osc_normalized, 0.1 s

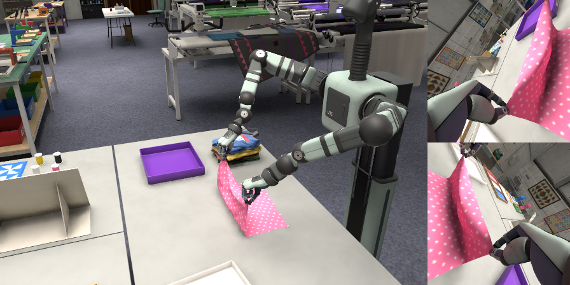R 557 -149 149, 19 0 -98, 86 47 17, 0, tips 12 36 104, 14 43 105, 5 38 52, -8 36 46. L 579 179 146, 20 1 -98, -87 46 -18, 0, tips 13 -33 104, 14 -44 104, 6 -38 53, -8 -36 47. Base. Camera 989 1164 893, -26 -86 -44, -95 30 -3

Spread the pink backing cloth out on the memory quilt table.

[-0.054, 0.004, -0.009, 0.000, -0.027, 0.000, 1.00, 0.000, 0.000, 0.000, 0.000, 0.000, 0.000, 0.000, 0.000, 0.000, 0.000, 0.000, 0.000, -0.046, 0.002, -0.010, 0.000, -0.019, 0.000, 1.00, 0.000, 0.000, 0.000, 0.000, 0.000, 0.000, 0.000, 0.000, 0.000, 0.000, 0.000, 0.000, 0.000, 0.000, 0.000]
